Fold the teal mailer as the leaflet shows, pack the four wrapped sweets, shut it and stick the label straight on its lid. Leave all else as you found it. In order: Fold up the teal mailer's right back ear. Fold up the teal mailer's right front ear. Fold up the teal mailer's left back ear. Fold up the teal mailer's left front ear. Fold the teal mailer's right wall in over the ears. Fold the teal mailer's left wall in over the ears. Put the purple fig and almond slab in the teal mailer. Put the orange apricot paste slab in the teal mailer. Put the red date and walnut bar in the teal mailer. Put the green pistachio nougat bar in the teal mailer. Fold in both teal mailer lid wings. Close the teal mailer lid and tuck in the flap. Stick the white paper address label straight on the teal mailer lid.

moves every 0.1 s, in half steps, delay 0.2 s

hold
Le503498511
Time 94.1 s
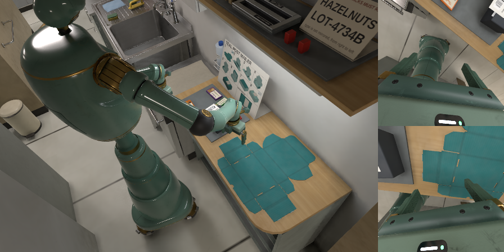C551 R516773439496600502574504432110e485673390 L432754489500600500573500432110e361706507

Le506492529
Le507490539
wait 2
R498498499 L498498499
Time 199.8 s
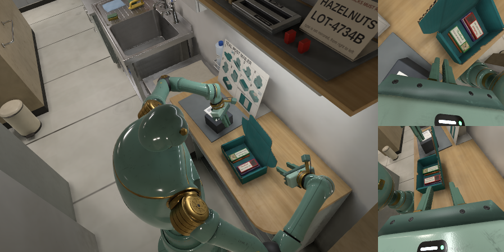C551 R564761391460557571590511542040e534747300 L509774462529590467440490421009e431731512

L534488548465570470500
L557496548462548470500
L589502546457518474500
L579506531466502482500
L539504512
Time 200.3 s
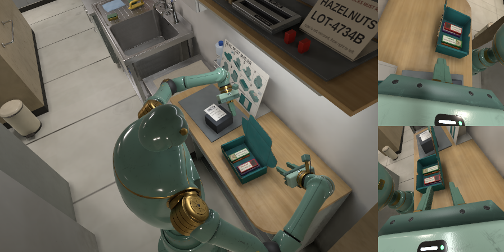C551 R564761391460558571590511542040e534747300 L523773476524563426408491462000e442739507

hold
hold
R496502507 L502500497
R480512549499500502500 L515502483500500500500
R460522595498502503496 L527500467
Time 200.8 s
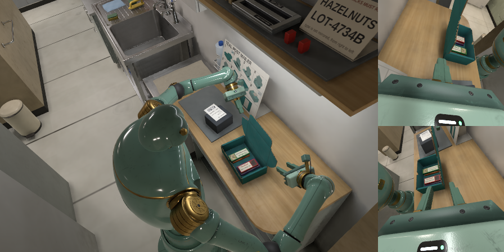C551 R563761392460557571590511542040e534747300 L528773477527557423408492462000e447741505

R448532623 L529502459
R446538621500502500494 L526502460
R461530581 L515500472
R480514537500500500470 L504498489501500498500
R492504509 L499498497
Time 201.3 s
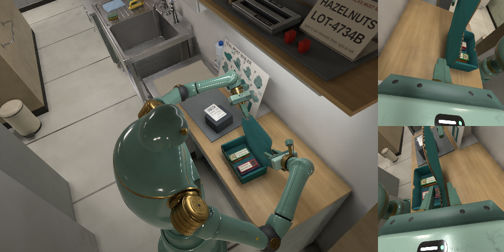C551 R552769418460558571590513541030e533754317 L535774468526557422408492462000e452743502

hold
hold
L497500498
L487502487
L477502477
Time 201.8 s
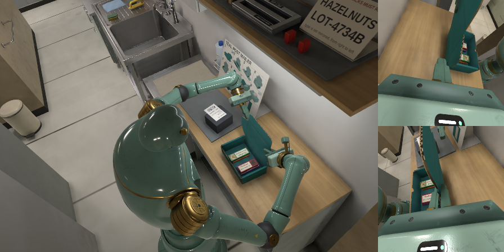C551 R552770419459558571590513541003e533754318 L535774468527557422408492462000e452744502

L466500471
L465496470500500500515
L474496466
L487496460500500500521
L500496449
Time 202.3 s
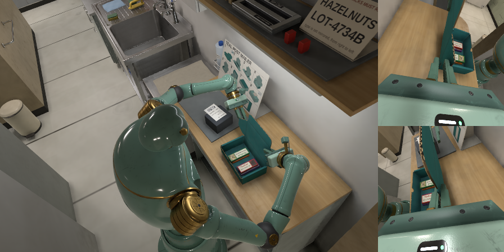C551 R551770419459558570590513542003e533754319 L527774461527558423408493462015e444745504

L507496446497502501507
L515498448
L521500454500500500500
L525502459
L528502468500500500485
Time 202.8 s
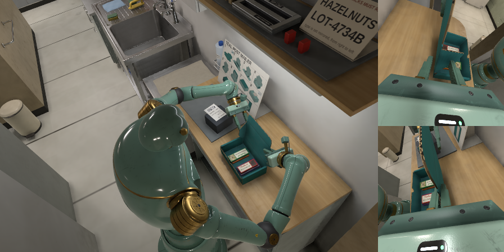C551 R551770419459558570590513542003e533754319 L530774448527557423408492463040e448747502

L528502480
L522500490500498500473
L512500496
hold
R497500501500500500500
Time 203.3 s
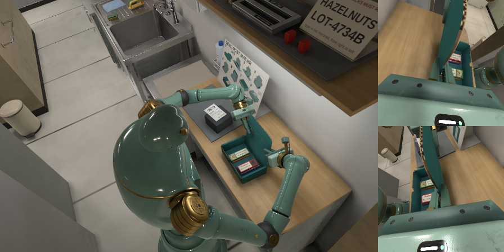C551 R552770419460558571590513541003e533754318 L535774443526557422407492463008e454749499

R496500502500500500514 L503498499
hold
hold
hold
R503498490
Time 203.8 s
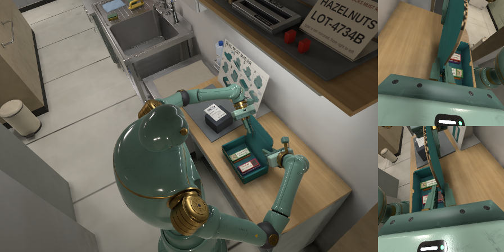C551 R552770419460558571590513541017e533755318 L535774443527557423408492462007e454749499

R521496454
R538494413
R546500392
R546504395500500500496e492490439
R538508432
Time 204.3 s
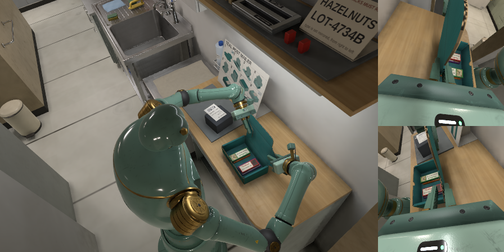C551 R558770404460558571591513540017e533752308 L535774443527557423408492462007e454749499

R529510471500498500488
R524512503
R517510522
R498508534
R475504534
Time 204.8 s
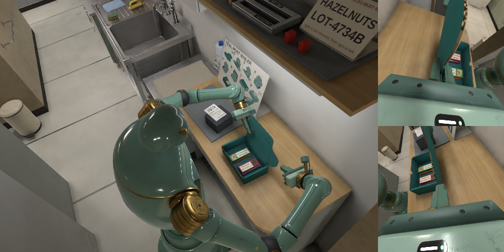C551 R566772397459557571590513541000e534751307 L535774443527557423408492462007e454749499

R458500519
R452498502500502500515
R456496504
R459496518500500500533
R464496532
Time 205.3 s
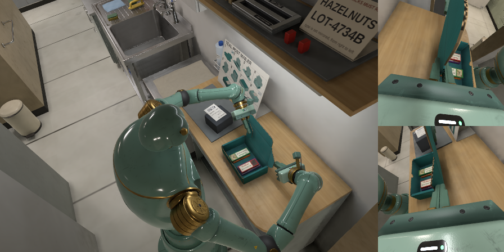C551 R557773402460558571591513540015e531754306 L535774443526558422407492464007e454749499

R468498542502498501507
R473500545
R481500544500500500500
R487500546
R494500545500500500485
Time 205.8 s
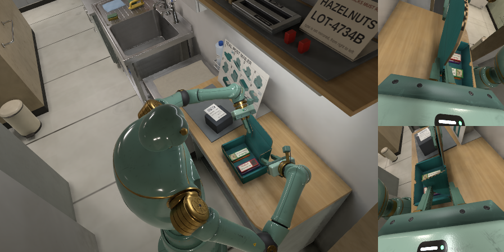C551 R550772411460558571591513541040e531756311 L535774444526558423407492463007e454749499

R503500534
R502500524502500501490
R502500513500500500490
R500500504500500500483
hold
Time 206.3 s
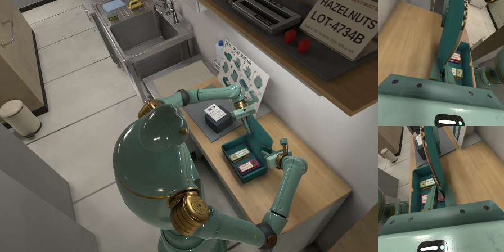C551 R551773419460557571590513541016e532756319 L535774444526558423407492463007e454749499

hold
hold
R497498501500502500509
hold
hold
hold
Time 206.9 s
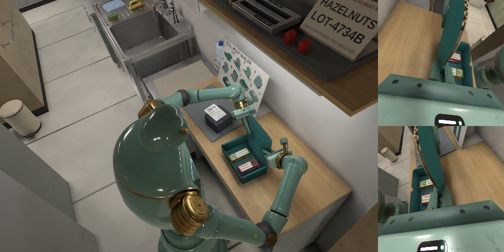C551 R550773419459557571590513542016e532756319 L535774444526558422407492463007e454749499

R500500493501502498514
R497500482
R499496471501502498510
R501492463500500500500
R510486457
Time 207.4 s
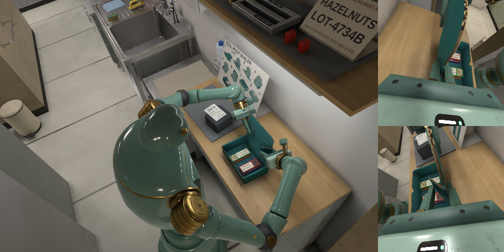C551 R550772417460557572591512540040e531757315 L535774443527557423408492462007e454749499

R518480450
R533458457489498496476
R550428471470496487500
R554412504451496480478
R546416539438494475500
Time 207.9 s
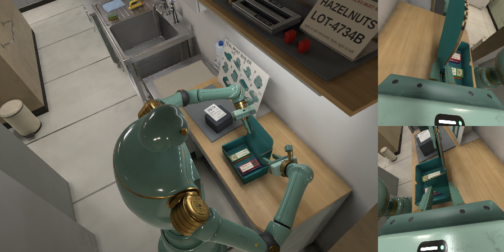C551 R556766406461562568591512540017e537747310 L535774443527558423408492462007e454749499

R522436569432494469500
R488456591432496466500
R460478602439498459500
R446492603449500449500e458422656
R451498578465500453500e454454617
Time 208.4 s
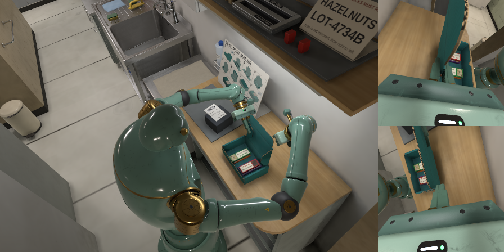C551 R562750419479596521592512538000e546712345 L536774443527558423408492462007e454749499

R467498539485500475500
R475498503498500492500
R464498483501500498500
R457502482500500500514
R467508489499500502508
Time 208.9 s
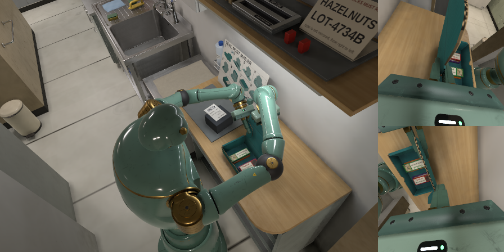C551 R553748431505600501593495537000e541705358 L535774443527558423408492462007e454749499

R475520495501500503518
R481530496
R483540497498498508513
R489548498494500515500
R491542499494500518503 L502498501499496502500
